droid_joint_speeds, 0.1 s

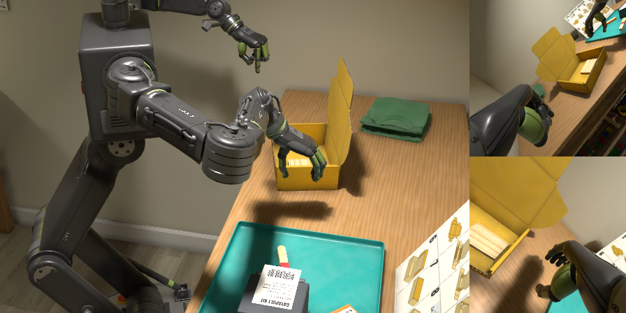R joints 83 62 -96 133 42 -79 87, 423 -217 954, 1 0 -100, 99 -15 1, 54, tips 15 14 124, 21 83 126, 4 83 126, -12 82 122, -27 84 109. L joints 58 90 -63 119 108 -36 -25, 425 296 1021, 19 -18 -97, -70 67 -26, 0, tips 21 -44 81, 18 -48 125, 6 -43 74, -10 -40 67, -22 -38 60. Torso joints 448. Base. Camera 67 -1422 1732, 14 85 -50, 98 -17 -2

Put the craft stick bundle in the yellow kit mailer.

[-0.11, 0.94, 0.00, 0.18, -0.02, 0.59, -0.56, 0.48, 0.000, 0.000, 0.000, 0.000, 0.000, 0.000, 0.000, -0.017, 0.000, 0.000, -0.010, 0.000, 0.000, 0.000, 0.000, 0.00, -0.01, 0.00, -0.01, 0.00, 0.00, 0.00, 1.00, 0.000, 0.000, 0.000, 0.000, 0.000, 0.000, 0.000, 0.000, 0.000, 0.000, 0.000, 0.000, 0.000, 0.000, 0.000, 0.000, 0.000, 0.000, 0.00]
